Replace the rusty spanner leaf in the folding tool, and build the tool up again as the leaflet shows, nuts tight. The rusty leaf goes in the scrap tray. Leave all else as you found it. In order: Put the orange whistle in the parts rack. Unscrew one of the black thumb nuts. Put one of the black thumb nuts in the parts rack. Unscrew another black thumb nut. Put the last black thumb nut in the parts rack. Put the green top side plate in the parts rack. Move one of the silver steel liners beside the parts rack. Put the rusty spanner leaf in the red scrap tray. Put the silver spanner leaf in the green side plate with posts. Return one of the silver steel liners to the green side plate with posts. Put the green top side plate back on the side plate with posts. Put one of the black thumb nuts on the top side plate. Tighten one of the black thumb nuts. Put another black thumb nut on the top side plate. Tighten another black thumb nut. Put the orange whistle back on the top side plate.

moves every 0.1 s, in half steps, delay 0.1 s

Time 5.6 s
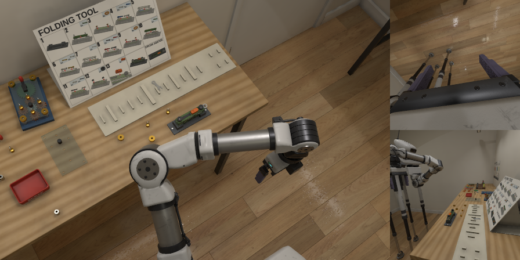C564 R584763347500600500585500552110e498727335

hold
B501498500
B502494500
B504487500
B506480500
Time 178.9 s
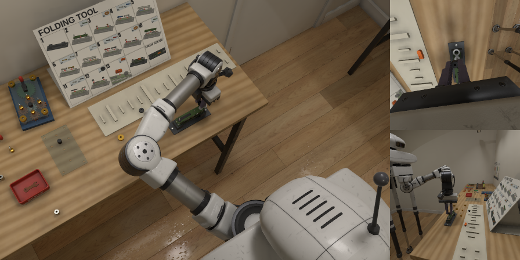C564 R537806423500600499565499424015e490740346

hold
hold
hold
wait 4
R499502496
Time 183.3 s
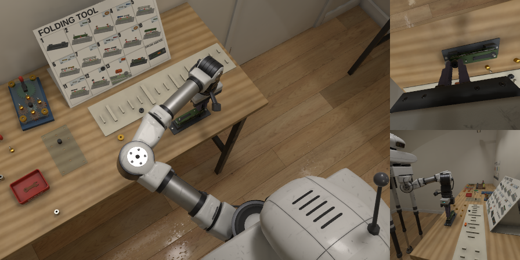C564 R538810421500600500407500462015e487753346

R497504499500612500500e497526503
R498504501500614500500
R498504501500614500500
R498504501500612500500
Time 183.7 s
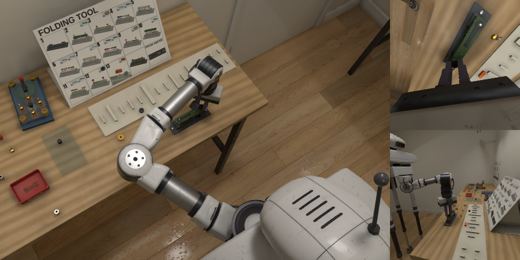C564 R538810420500600500406500533015e486756347

R498504501500612500500
R498504501500614500500
R498506501500614500500
R498506501500612500500
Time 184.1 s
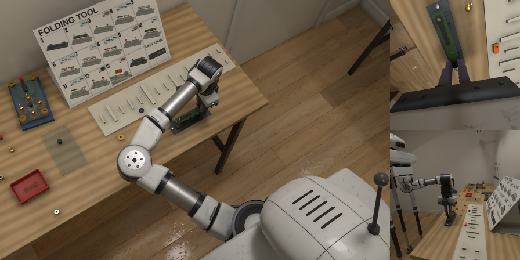C564 R537810420500600500462500592015e486759347

R498506501500612500500
R498506501500612500500
R498506501500612500500
R498508501500614500500e498522501
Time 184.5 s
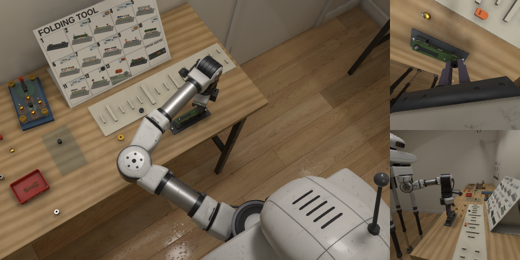C564 R537810421500600500551500586015e486762348

R498508501500614500500
R498508501500612500500
R498508501500604500515
R498506501500566500507
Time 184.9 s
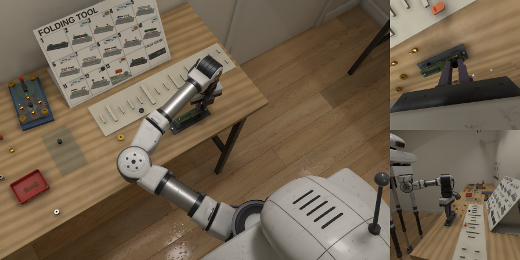C564 R537810421501600500596499529015e486764348

R498506501500526500500
hold
R500500500
hold
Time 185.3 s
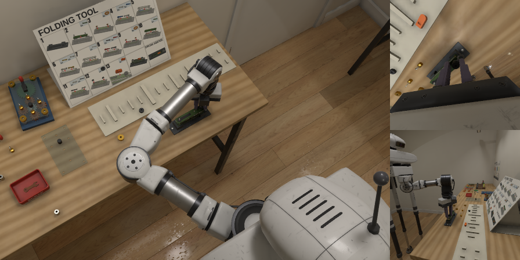C564 R537811422501600500600499500022e486765348

R500500500500492500500
R500500500500456500500
R500500500500418500500
R500500500500402500500
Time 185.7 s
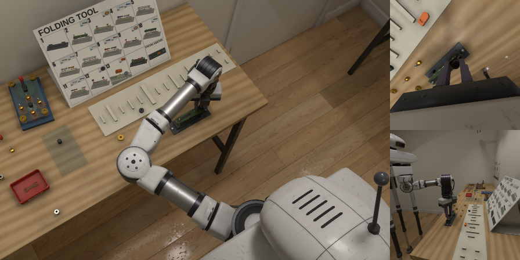C564 R537811422501600500598499522022e486764348

R500500500500398500500
R499500498500396500500e499494496
R499498498500396500500
R500498500500398500500
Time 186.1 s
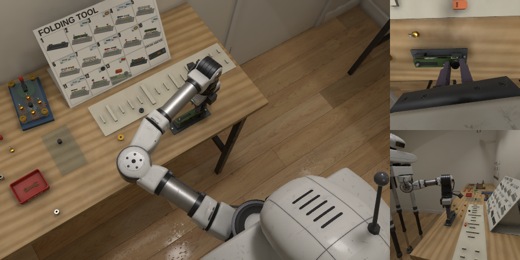C564 R536811421500600500563500578022e486762348

R502498499500398500500e499496498
R501500497500396500500
R499500498500396500500
R500498500500398500500
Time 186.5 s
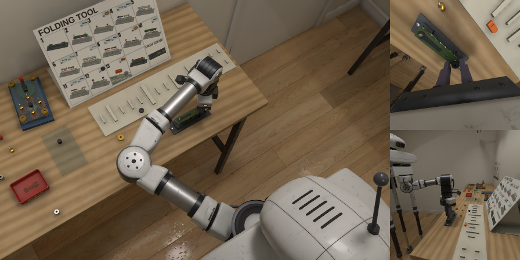C564 R537811420500600500490500600022e486761347

R500500500500398500500
R500500500500396500500
R500498500500396500500
R500498500500398500500
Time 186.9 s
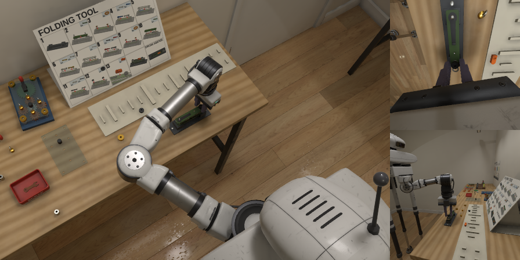C564 R537810420500600500424500565022e486758347

R500500500500398500500
R500500500500396500500e503490501
R500500500500396500500
R501500502500398500500
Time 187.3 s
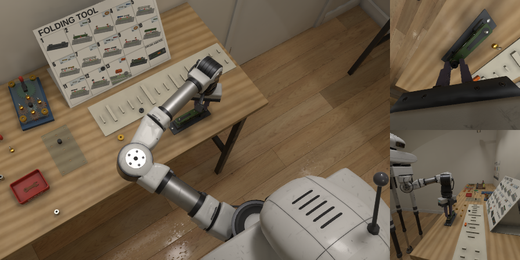C564 R538810420500600500400500493022e486754346

R500498500500398500500
R500500500500398500500
R499500498500396500500
R500500500500396500500
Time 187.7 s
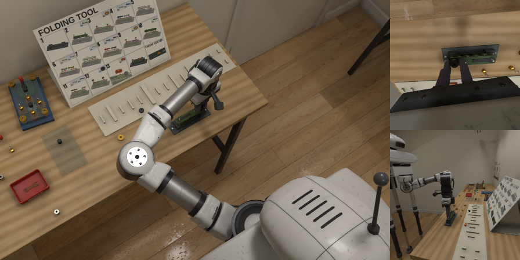C564 R538810421500600500433500425022e487751346

R500500500500404500500e504484499
R500500500500440500500
R500500500
hold
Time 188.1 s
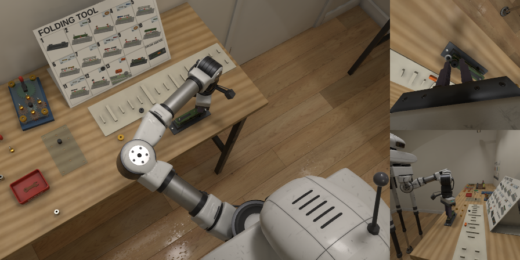C564 R538810421500600500492500400022e487747345

R500500500500500500478
hold
hold
hold
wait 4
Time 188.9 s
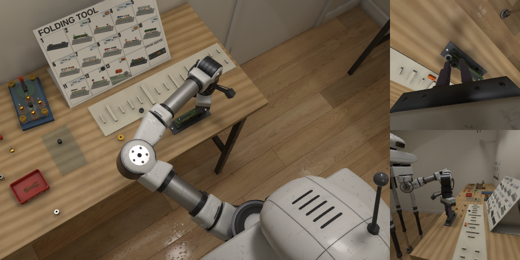C564 R538810421500600500493500400016e487747345

hold
hold
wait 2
R500500500500544500500
R501500502500588500500
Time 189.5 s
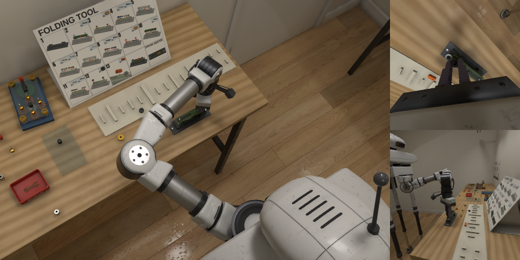C564 R538810421500600500480500402015e487748346

R502500499500602500500
R502500499500602500500
R500500500500604500500
R500500500500606500500e498524505
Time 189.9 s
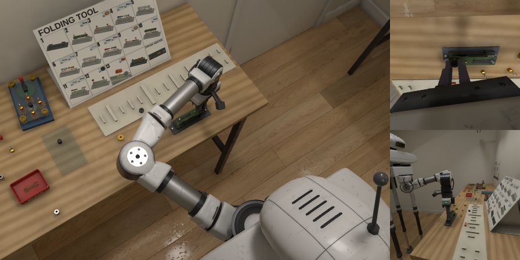C564 R538810421500600500424500436015e487750346

R500500500500604500500
R499500498500604500500
R499500498500604500500
R497500499500604500500
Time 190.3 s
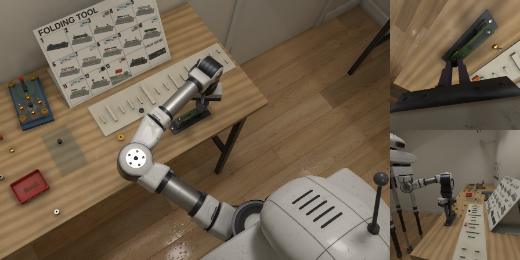C564 R538810421500600501402500518015e486756347

R497502499498604501500
R496502500498604501500
R497502499500604500500
R497500499500604500500
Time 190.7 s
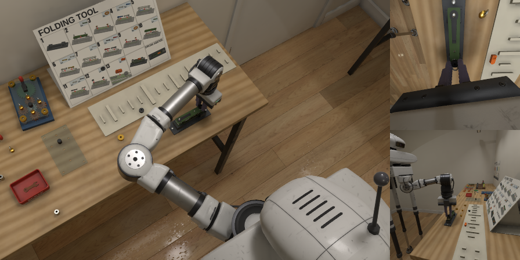C564 R538810421500600500443500582015e486758347

R497500499500604500500e498518501
R496500500500604500500
R496500500501604502500
R494500500501604502500
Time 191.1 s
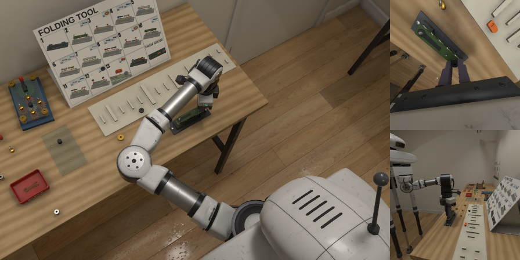C564 R537810421501600500518500598015e486762347

R494500500501604502500
R494500502501604502500
R494500502501604502500
R496500501501604502500
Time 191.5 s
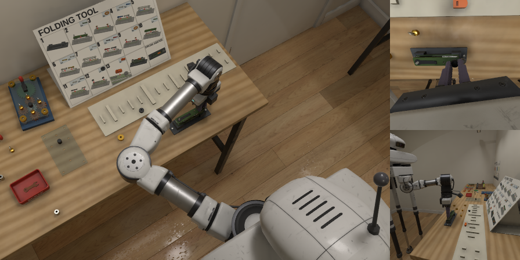C564 R537810421501600500576499565015e486763348

R496502501501604502500
R496502501501604502500
R496502501501604502500e501512504
R498502501501596502514
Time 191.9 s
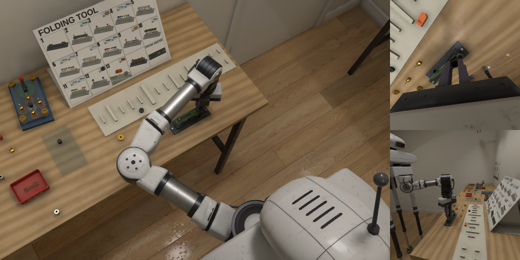C564 R537810421501600500598499483015e486765348

R499502503501560502507
R499502503501522502500
hold
hold
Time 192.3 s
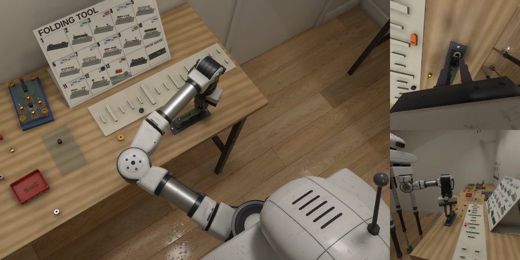C564 R537810422500600500590500457022e486766348

hold
R500500500500492500500
R500500500500454500500
R500498500500412500500
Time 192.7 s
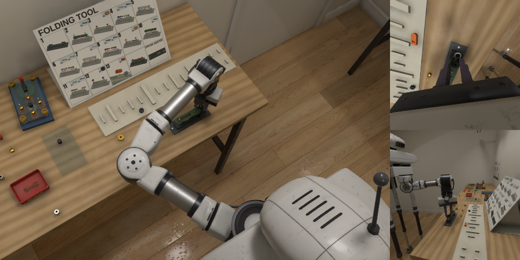C564 R537811422500600500593500463022e486766348

R501498497500392500500
R502500499500388500500
R500500500500388500500
R500500500500390500500e500498500
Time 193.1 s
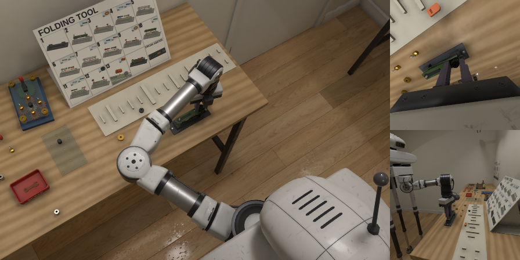C564 R537810421500600500591500540022e486764348

R500500500500390500500
R502502499500388500500
R500500500500388500500
R500498500502388499500
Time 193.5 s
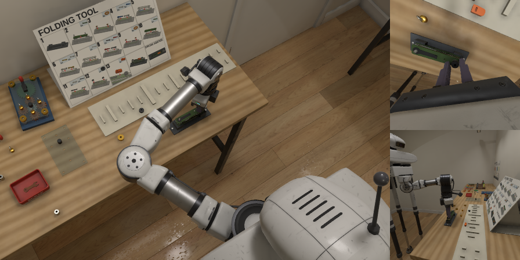C564 R537811421500600500532500595022e486762348

R501498502502388499500
R500500500500390500500
R500502500500390500500
R498500501500388500500e499494496
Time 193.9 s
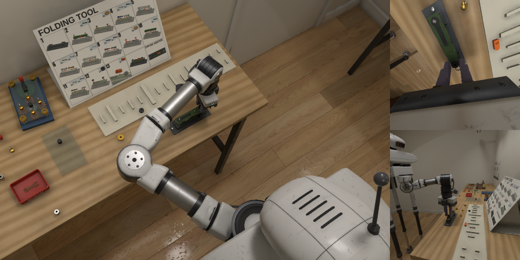C564 R537811420500600500442500582022e486758347

R500498500500388500500
R500500500500388500500
R500500500500390500500
R500500500500390500500
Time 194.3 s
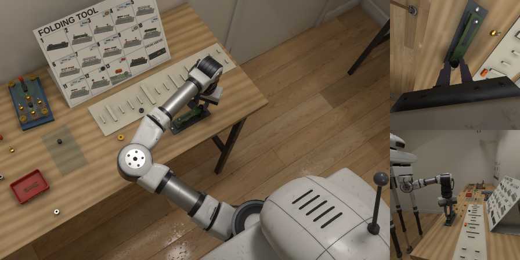C564 R538810421500600500402500522022e486757347

R500500500500388500500
R500500500500388500500
R500500500500388500500
R500500500500388500500e501488497
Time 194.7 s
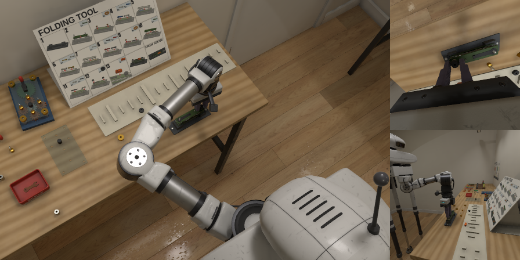C564 R538810421500600500425500434022e487751346

R500500500500390500500
R500500500500390500500
R500500500500388500500
R500500500500396500500
